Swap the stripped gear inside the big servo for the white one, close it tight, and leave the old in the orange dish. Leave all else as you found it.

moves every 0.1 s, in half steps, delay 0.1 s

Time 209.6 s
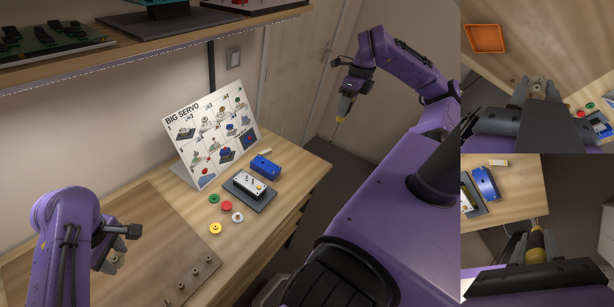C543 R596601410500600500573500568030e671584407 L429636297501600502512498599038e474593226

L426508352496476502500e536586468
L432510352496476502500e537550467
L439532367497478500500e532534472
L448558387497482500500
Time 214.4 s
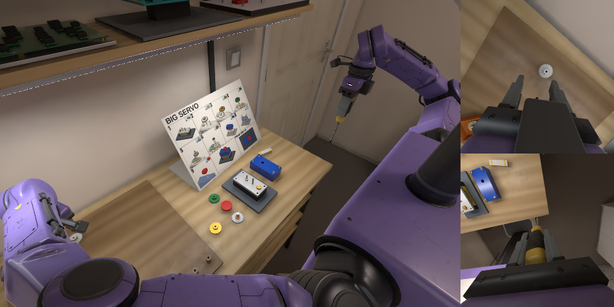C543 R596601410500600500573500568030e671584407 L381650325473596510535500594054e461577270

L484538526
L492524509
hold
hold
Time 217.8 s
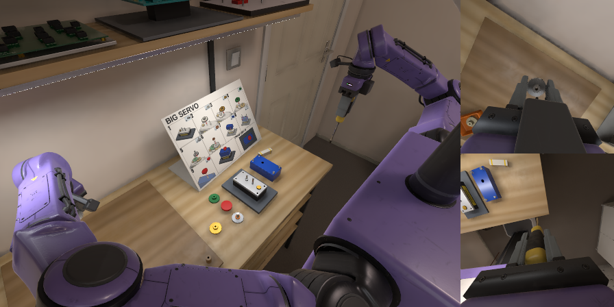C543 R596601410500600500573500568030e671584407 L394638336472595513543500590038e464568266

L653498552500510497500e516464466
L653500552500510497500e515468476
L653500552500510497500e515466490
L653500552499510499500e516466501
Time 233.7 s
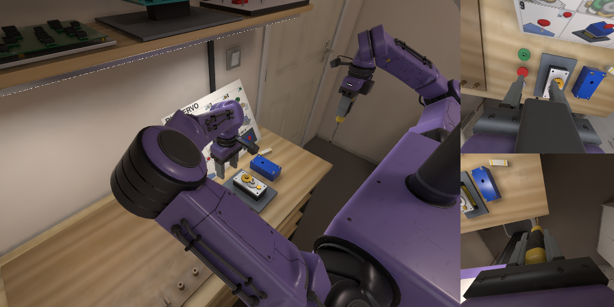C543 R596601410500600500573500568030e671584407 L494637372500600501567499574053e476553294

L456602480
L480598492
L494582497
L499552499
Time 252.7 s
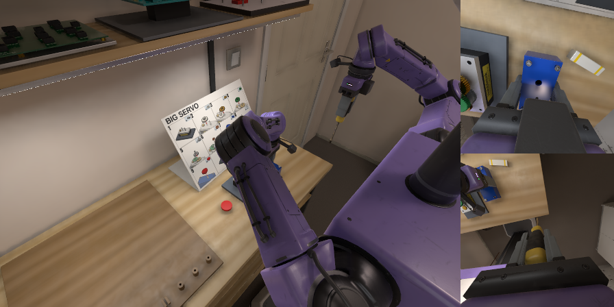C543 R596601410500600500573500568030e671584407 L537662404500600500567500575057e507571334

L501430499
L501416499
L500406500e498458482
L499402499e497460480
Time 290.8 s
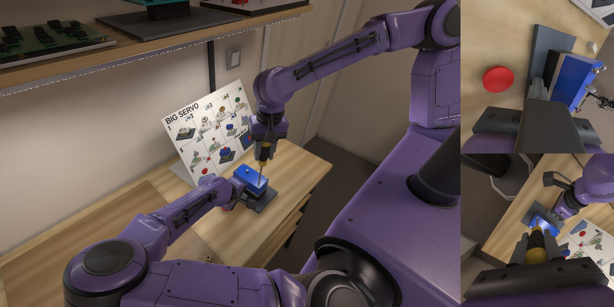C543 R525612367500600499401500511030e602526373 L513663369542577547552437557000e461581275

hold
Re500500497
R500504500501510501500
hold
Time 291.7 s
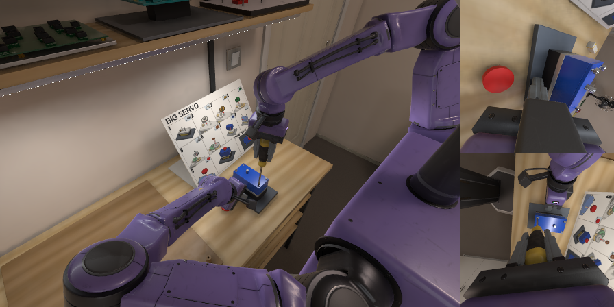C543 R525612367500600500408500540030e603525372 L513663369542577547552437557000e461581275

R499484501500404500500e504518556
R500494500500368500500e500532581
R499500501500350500500
R499500501500342500500e495548589
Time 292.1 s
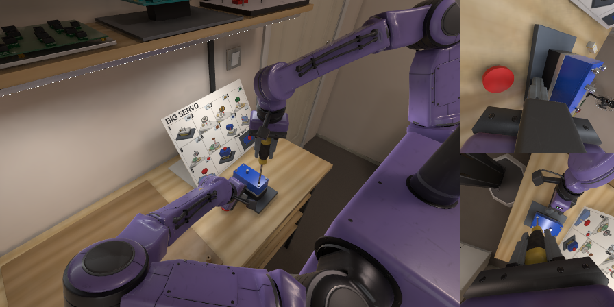C543 R525609366500600500400500493030e603529382 L513663369542577547552437557000e461581275

R499500501500340500500
R499500501500340500500e489558581
R499500501500340500500
R499500501500340500500e486566570
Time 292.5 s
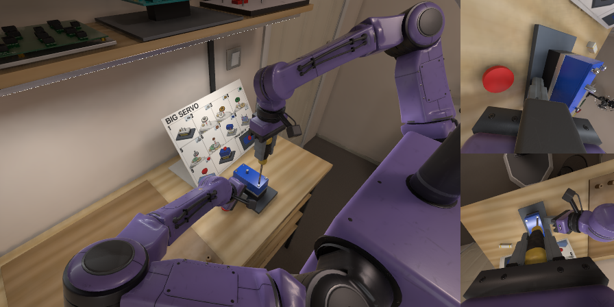C543 R525609367500600500440500420030e602537394 L513663369542577547552437558000e461581275

R499500501500340500500
R499500501500340500500e482570560
R499500501500340500500
R499500501500340500500e480574550
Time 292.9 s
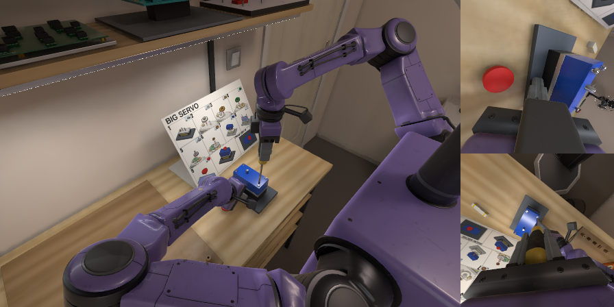C543 R525609367500600500521500402030e600547404 L513663369542577547552437557000e461581275

R499502501500340500500
R499502501500340500500e478576537
R500502500500340500500
R500500500500340500500e475578529
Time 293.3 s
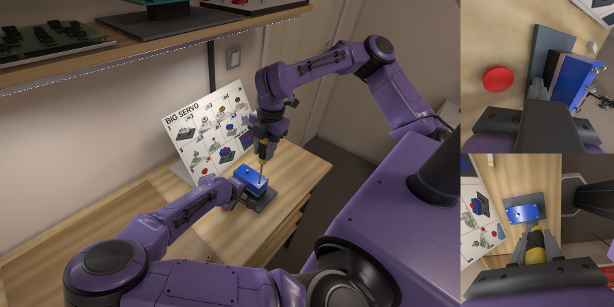C543 R525609367500600500588500452030e596558410 L513663369542577547552437557000e461581275

R499500501500340500500
R499500501500340500500
R499500501500340500500e475574515
R499500501500340500500
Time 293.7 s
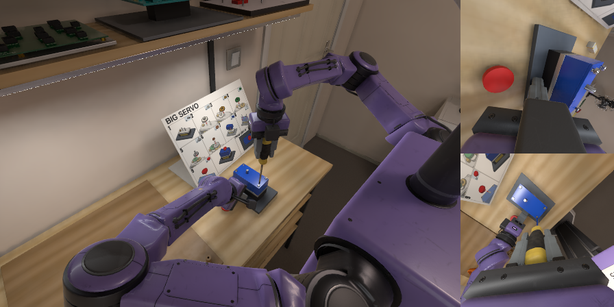C543 R525609367500600500594500534030e593570413 L513663369542577547552437558000e461581275

R499502501500340500500e473578508
R499502501500340500500
R499502501500340500500
R500500500500338500500e489538500
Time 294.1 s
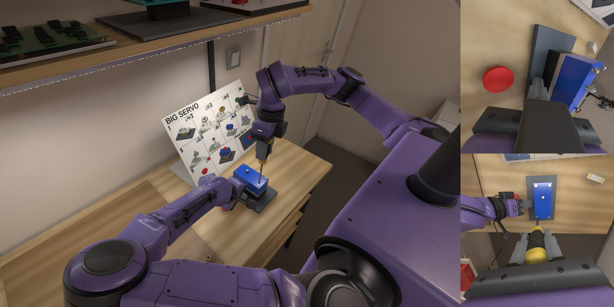C543 R525609367500600500536500593030e589581414 L513663369542577547552437557000e461581275

R500500500500338500500e493520499
R499500501500338500500e500504500
R499500501499340499500e496510499
R499500501499340499500
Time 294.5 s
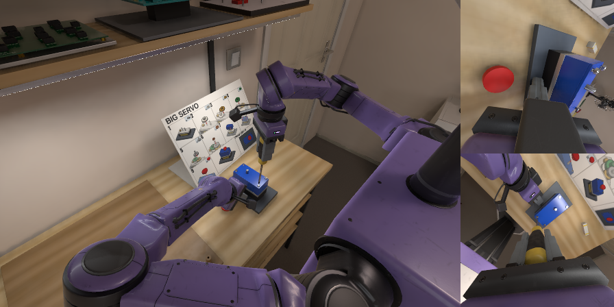C543 R525609367500600500452500588030e588583414 L513663369542577547552437557000e461581275

R499500501499348499500
R499500501500386500500
hold
hold
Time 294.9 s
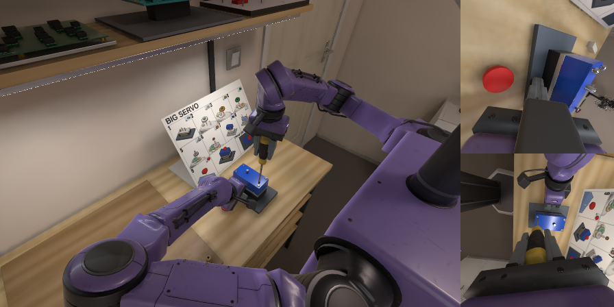C543 R525609367500600500405500532030e586588413 L513663369542577547552437557000e461581275

hold
hold
hold
hold
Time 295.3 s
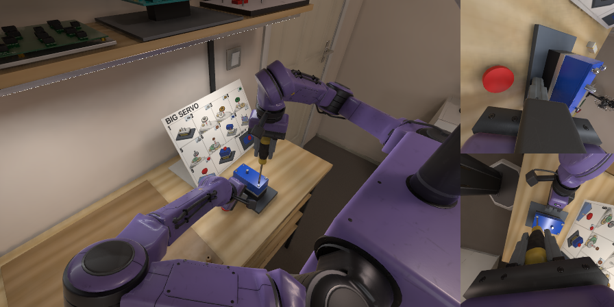C543 R525609367500600500403500525030e586589413 L513663369542577547552437557000e461581275

hold
hold
R499502501500498500500
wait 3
R500510500
R500520500500506500500
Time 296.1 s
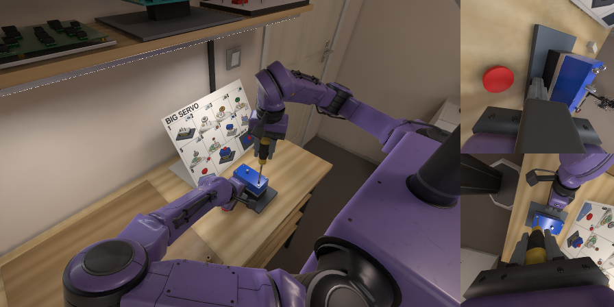C543 R525610367500600500403500525030e586589413 L513663369542577547552437557000e461581275

R500520500500536500500
R499514501500572500500
R499506501500600500500
R499506501500616500500e516460507
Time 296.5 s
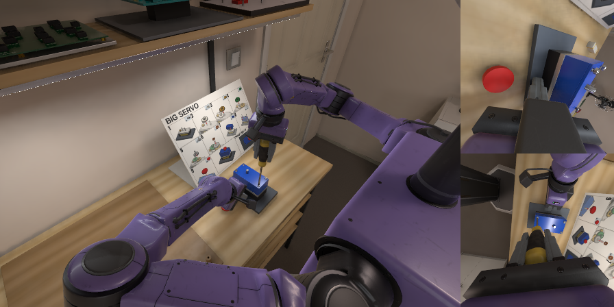C543 R525612366500600500413500550030e587588414 L513663369542577547552437557000e461581275

R499506501499620499500
R499506501499624499500
R499506501499624499500
R499506501499620499500e518446498
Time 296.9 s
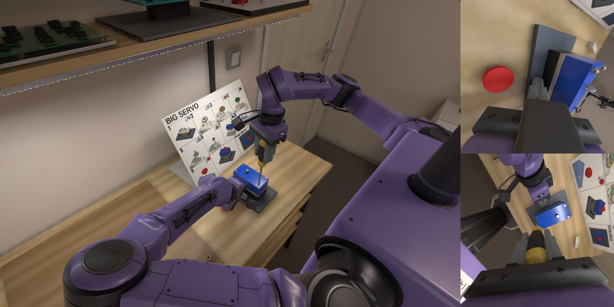C543 R525612366499600500459500591030e590580415 L513663369542577547552437557000e461581275

R499506501499590499500
hold
hold
hold
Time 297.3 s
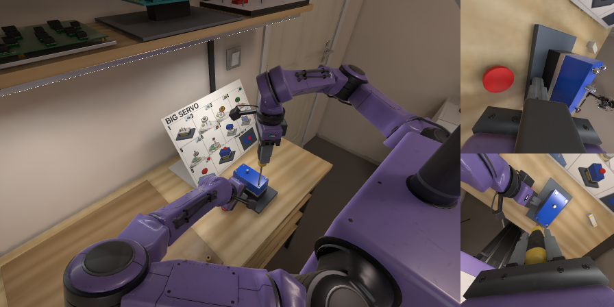C543 R525612366499600500495500600030e592575414 L513663369542577547552437557000e461581275

hold
hold
R499502501499494499500
R496498502500484497500
R496486502500484497500
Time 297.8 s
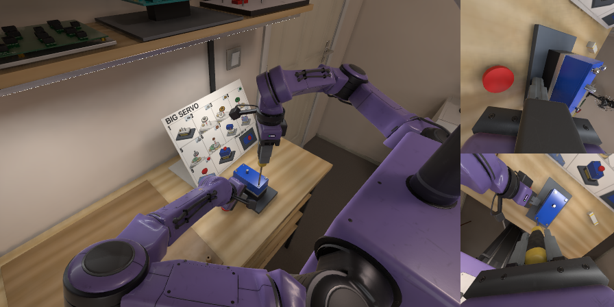C543 R525612366499600500495500600030e591575414 L513663369542577547552437557000e461581275

R494476503499484499500
R492474509500474500500
R482484516500460500500
R470492529500446500500e477530495
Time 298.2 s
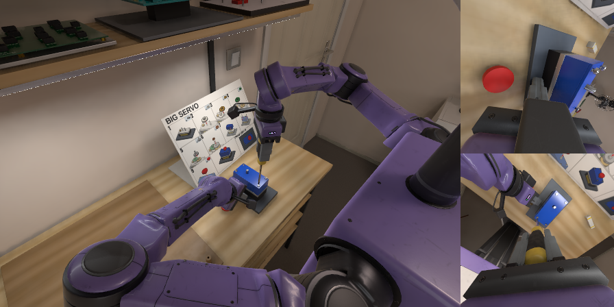C543 R524609367500600500484500599030e590574413 L513663369542577547552437557000e461581275

R456500541500440500500
R443500551500436500500
R436502558500436500500
R435502559500436500500e467522482
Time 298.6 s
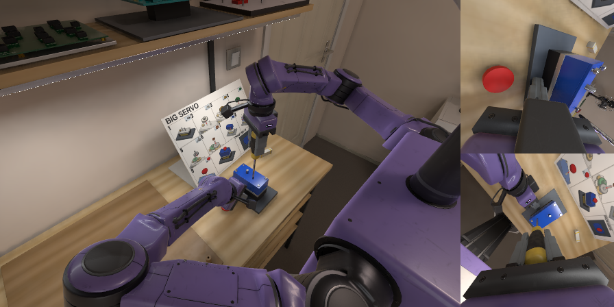C543 R517608373501600500454500589030e585580412 L513663369542577547552437557000e461581275

R438502557501436501500
R449502548501436501500
R460500536500438503500
R475502523499454501500
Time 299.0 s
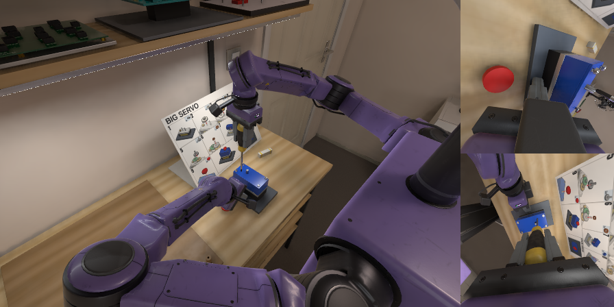C543 R508608381501600500427500568030e581583409 L513663369542577547552437557000e461581275

R486504512
hold
hold
hold
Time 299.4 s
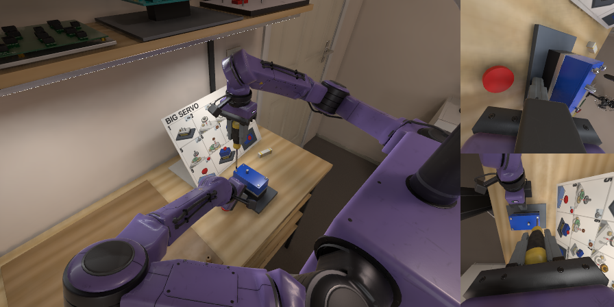C543 R506609383500600499417500555030e579585408 L513663369542577547552437557000e461581275

hold
R500512503
R500520503
R500520503
hold
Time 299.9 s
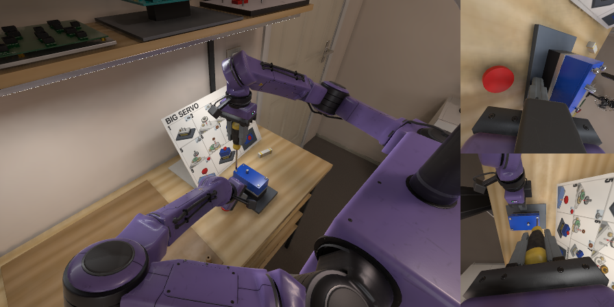C543 R506610383500600500417500555030e580587409 L513663369542577547552437557000e461581275

R500506500
hold
R499506501500500500500
hold
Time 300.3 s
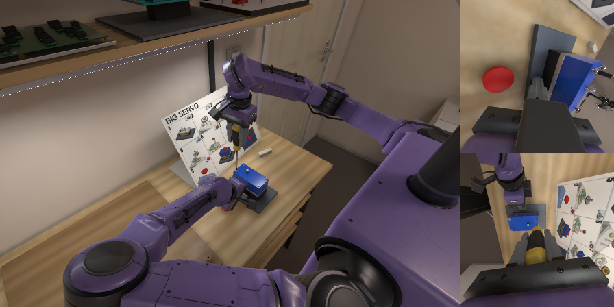C543 R506611383500600500417500555030e580587409 L513663369542577547552437557000e461581275

hold
R499506501500548500500e507490504
R499506501500596500500
R500506503500636500500e516456507
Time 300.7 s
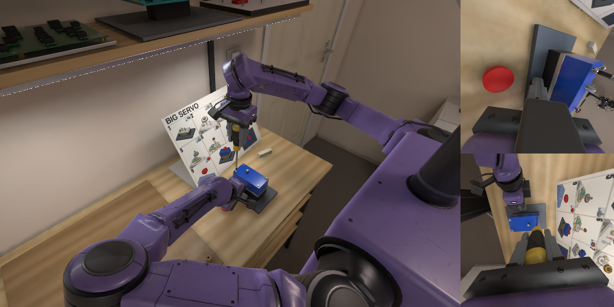C543 R506611383500600500428500569030e580585409 L513663369542577547552437557000e461581275

R499506504499654499500
R499506504499658499500
R497506503499662499500e517438497
R500506503499662499500
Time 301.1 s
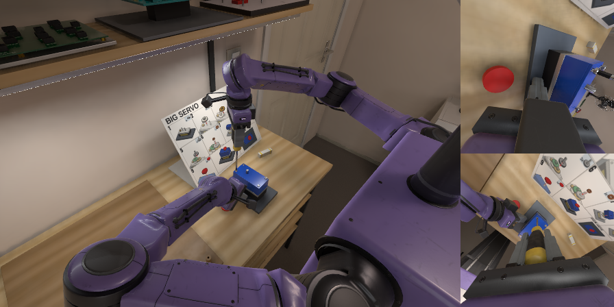C543 R506611383499600500501500600030e583576409 L513663369542577547552437557000e461581275

R500506503499662499500e517440491
R500506503499662499500
R499506501499662499500e511440483
R499506501499662499500
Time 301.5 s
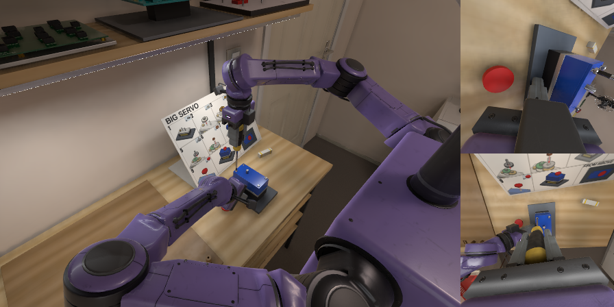C543 R506611383499600500576500565030e586566408 L513663369542577547552437557000e461581275

R499506501499662499500e509442476
R499506501499662499500
R499506501499662499500e509444470
R499506501499664499500
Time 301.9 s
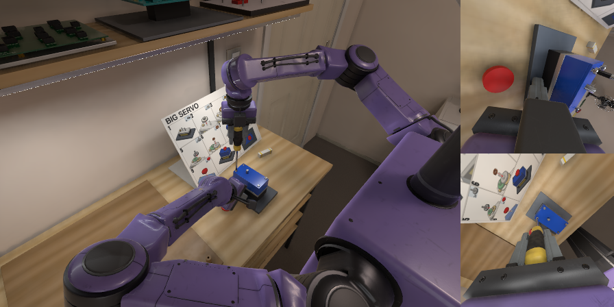C543 R506611383500600500599500485030e587557404 L513663369542577547552437557000e461581275

R500506500500664500500e508446463
R500506500500662500500
R500506500500662500500
R499506501499662501500e502448452
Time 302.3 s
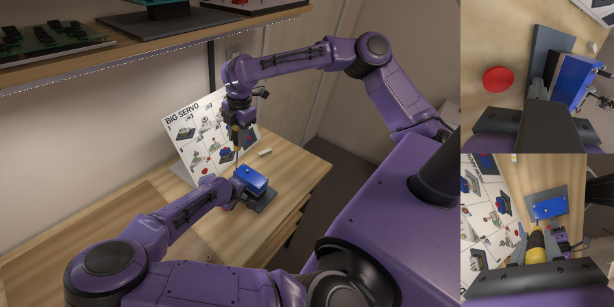C543 R506611383500600501553501415030e588548397 L513663369542577547552437557000e461581275

R499506501499662501500
R499506501499662501500
R499506501500662500500e496456441
R497506500500664500500
